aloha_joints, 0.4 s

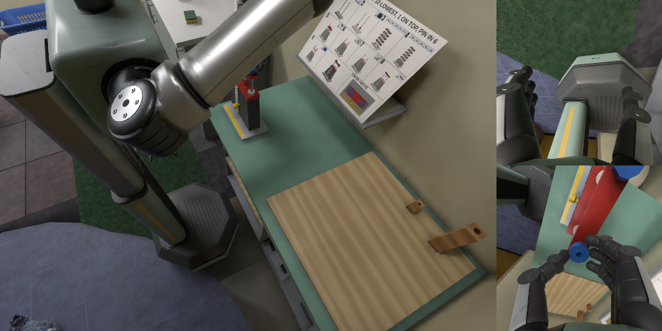R joints 115 -2 -102 97 -74 22 160, 429 89 1155, 2 1 -100, 87 49 2, 28, tips 0 -23 145, 23 17 146, 0 22 147, -23 17 146. L joints 0 27 -106 29 -1 6 -90, -22 364 471, -17 -12 -98, 96 -25 -13, 126, tips 0 76 145, 23 -74 147, 0 -74 147, -23 -74 147. Torso joints 858. Base. Camera 95 -561 1701, 23 45 -86, 91 -42 2
[0.001, 0.478, -1.851, 0.513, -0.011, 0.110, -1.574, 1.00, 0.000, 0.076, 0.145, 0.023, -0.074, 0.147, 0.000, -0.074, 0.147, -0.023, -0.074, 0.147, 2.007, -0.034, -1.784, 1.697, -1.284, 0.391, 2.799, 0.22, 0.000, -0.023, 0.145, 0.023, 0.017, 0.146, 0.000, 0.022, 0.147, -0.023, 0.017, 0.146, 0.858, 0.000, 0.000, 0.000]

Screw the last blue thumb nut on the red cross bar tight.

[0.001, 0.477, -1.851, 0.512, -0.011, 0.111, -1.574, 1.00, 0.000, 0.076, 0.145, 0.023, -0.074, 0.147, 0.000, -0.074, 0.147, -0.023, -0.074, 0.147, 2.005, -0.029, -1.781, 1.697, -1.281, 0.392, 2.798, 0.26, 0.000, -0.025, 0.145, 0.023, 0.021, 0.146, 0.000, 0.026, 0.147, -0.023, 0.021, 0.146, 0.858, 0.000, 0.000, 0.000]
